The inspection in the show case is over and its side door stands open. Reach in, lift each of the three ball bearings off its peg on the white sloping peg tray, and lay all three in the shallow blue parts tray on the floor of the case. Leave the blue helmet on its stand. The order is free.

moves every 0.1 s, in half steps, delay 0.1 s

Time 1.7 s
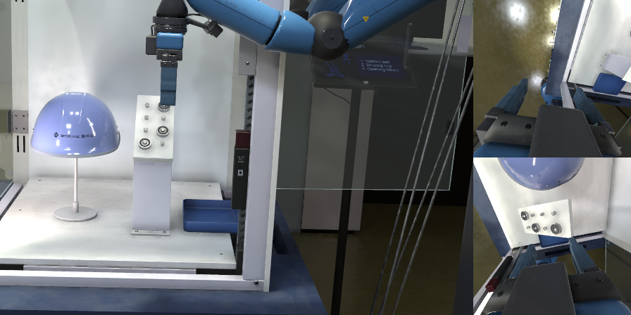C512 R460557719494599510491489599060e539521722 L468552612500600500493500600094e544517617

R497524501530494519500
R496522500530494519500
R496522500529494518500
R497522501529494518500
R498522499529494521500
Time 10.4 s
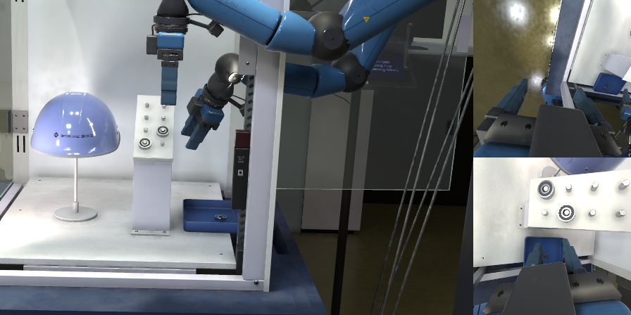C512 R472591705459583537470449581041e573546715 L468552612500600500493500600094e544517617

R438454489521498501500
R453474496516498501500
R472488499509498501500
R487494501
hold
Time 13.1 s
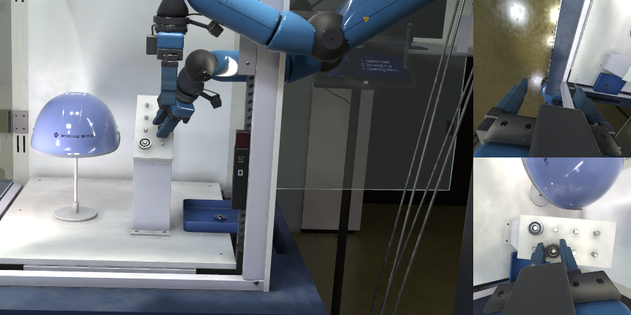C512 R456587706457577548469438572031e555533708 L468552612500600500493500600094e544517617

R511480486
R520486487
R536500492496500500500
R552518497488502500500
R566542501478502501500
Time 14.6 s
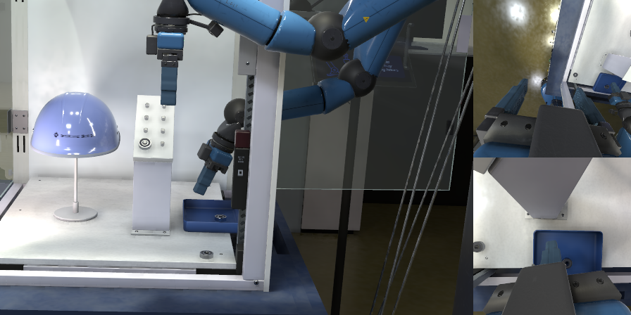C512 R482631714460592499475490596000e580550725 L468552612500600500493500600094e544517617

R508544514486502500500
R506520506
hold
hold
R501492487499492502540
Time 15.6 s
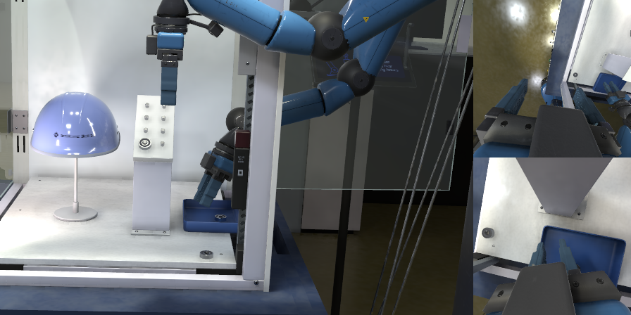C512 R484634708462590480455501589037e580550727 L468552612500600500493500600094e544517617

R505472451493462503500
R505472454495464504500
R504472455496464502500
R504470455494464501500
R505470454494464501500
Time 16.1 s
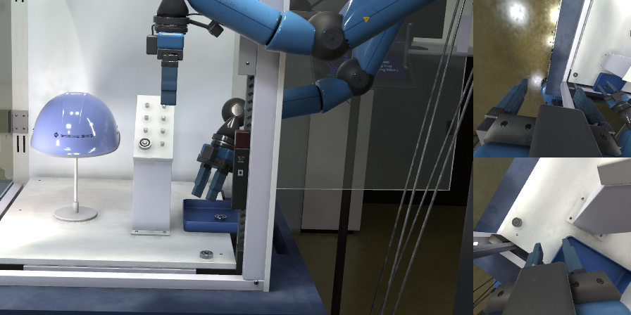C512 R485626695470588464427503568041e579549726 L468552612500600500493500600094e544517617

R505472454496462502500
R504472455496462502500
R506472457494464501500
R506472457493464503500
R508474458494464501500
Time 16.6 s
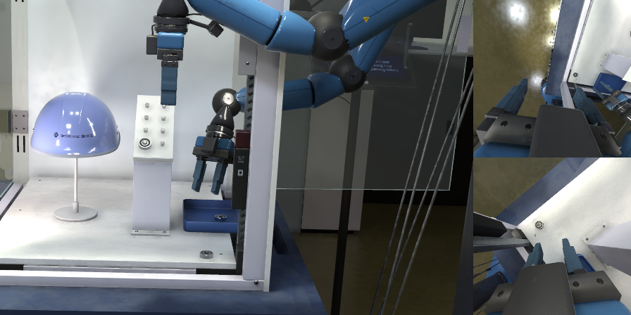C512 R487619682483586452408503538041e573547724 L468552612500600500493500600094e544517617

R506472457496464502500
R506472457496464502500
R508472458494464501500
R507470459494464501500
R508472460496464502500
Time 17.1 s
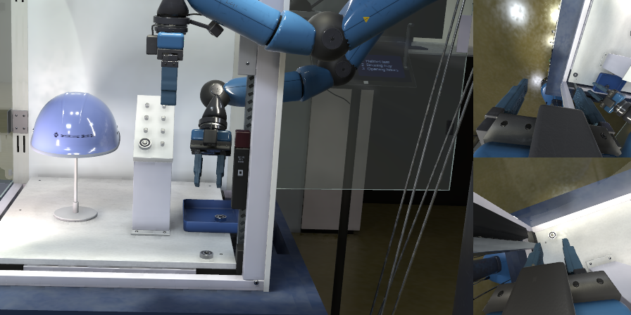C512 R489611670500584445400502504041e566543720 L468552612500600500493500600094e544517617

R507474462496466502500
R506480471496472502500
R504484479497480501500
R503492488498490499500
R500496496500496500500
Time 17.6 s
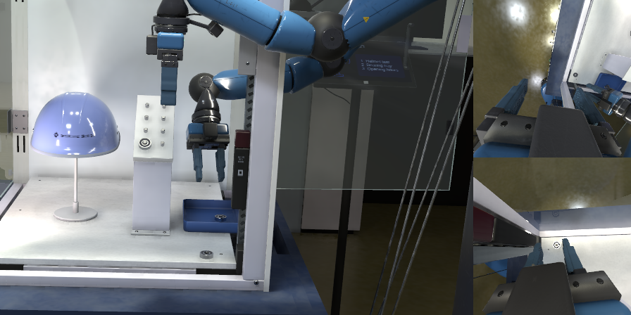C512 R490606662513582444402500478041e558537716 L468552611500600500493500600094e544517617

hold
R500498500
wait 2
R500502500 L500502500
R500512500e500512500 L500512500e500512500
R500524500e502528501 L502524501e500528500
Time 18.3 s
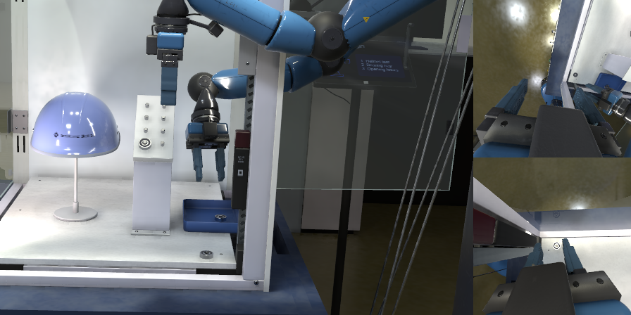C512 R490606662513582444403500478041e557536715 L468553612500600500493500600094e544517617

R502536501e502540501 L502536501e500538500
R500546500e498540499 L500546500e502542501
R500554500e496538500 L500552500e503544499
R500546500e497538501 L500546500e500542500
R500540500e500540500 L500540500e500540500
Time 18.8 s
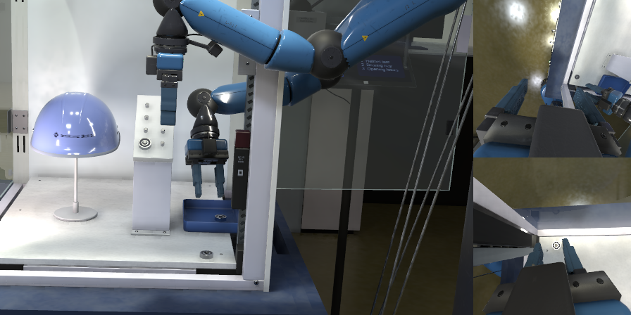C512 R490617662513582444403500478041e556545715 L468564612500600500493500600094e545527617

R500538500e502542501 L500538500e500540500
R502538501e502542501 L500538500e500542500
R502540501e502542501 L500538500e500540500
R500540500e500542500 L503538499e500540500
R500540500e500542500 L503540499e500542500
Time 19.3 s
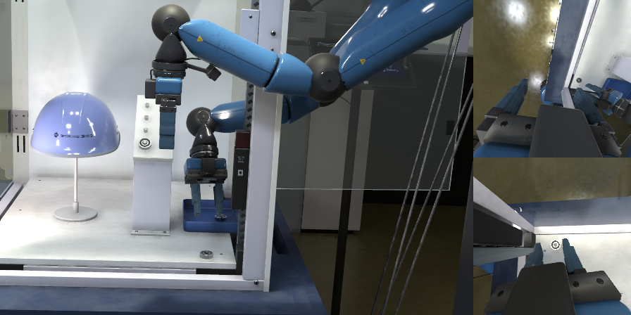C512 R490628662513582444403500478041e556557715 L468575612500600500493500600094e544538617

R500540500e500542500 L500542500e500542500
R500542500e500542500 L500542500e500542500
R500542500e500542500 L500542500e500542500
R500536500e503544502 L500536500e500540500
R502524501e506542502 L500524500e497534501
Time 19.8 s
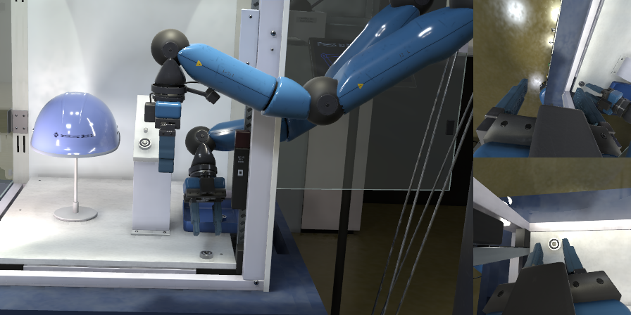C512 R490640662513582444403500478041e556568715 L468587612500600500493500600094e545550617

R502510501e504524500 Le497518501
hold
hold
hold
L502502501
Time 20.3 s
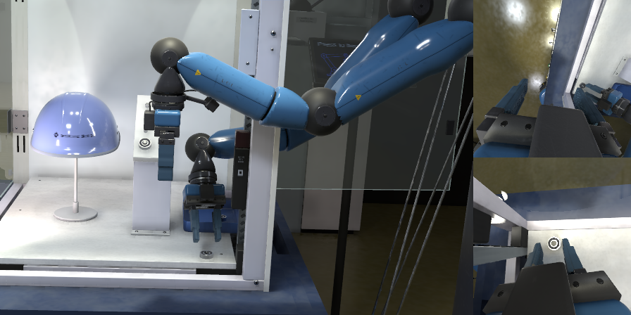C512 R490643662513582444403500478041e557574715 L468590611500600500493500600094e544555617

R501502498
R500510493
R502522485
R502524482
R503524483
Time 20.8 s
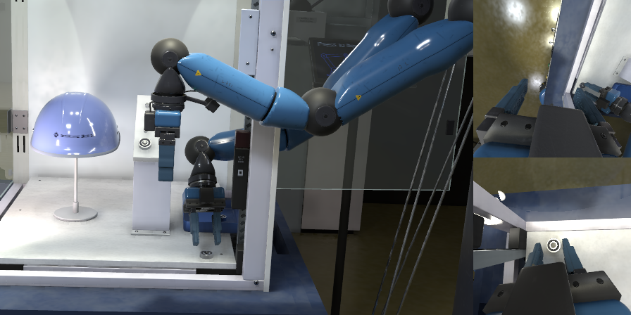C512 R490645660513582444403500478041e556573714 L468590612500600500493500600094e544555617

R501516487499500502500
R503512492
hold
hold
R500500500500500500460
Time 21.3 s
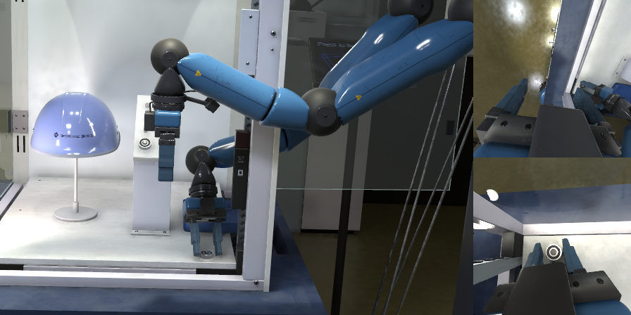C512 R491650657513582444403500478041e554571712 L468590612500600500493500600094e544555617

hold
hold
hold
hold
hold
R500490500
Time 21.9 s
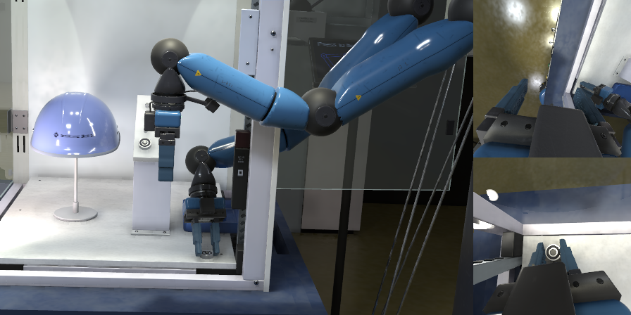C512 R491650657513582444403500477031e554571712 L468590612500600500493500600094e544555617

R500478500
R502466501
R502460501
R498470506500508500500
R496486514500518500500
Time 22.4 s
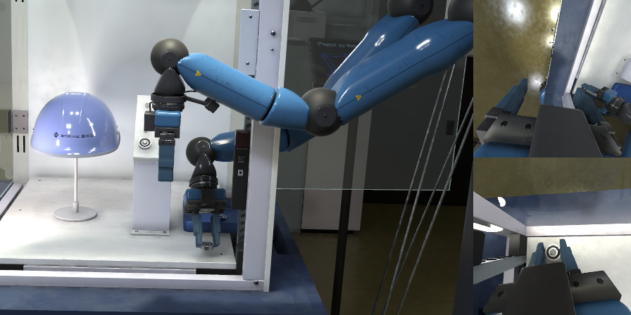C512 R490643657512582444403499478031e557573713 L468590612500600500493500600094e544555617

R492492524500528500500
R490490531500534500500
R490490539498536499500
R491490544498536499500
R492492547500536500500
